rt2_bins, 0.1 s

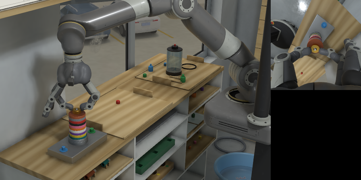R 456 537 151, 0 0 -100, 84 54 0, 21, tips 0 -25 158, 30 99 175, 0 19 160, -30 94 176. Base. Camera -487 1555 812, 52 -76 -39, -82 -57 1

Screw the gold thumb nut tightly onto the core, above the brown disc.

0 128 128 128 128 128 97 244 128 128 128 128 128 128 128 128 128 128 128 128 128 128 128
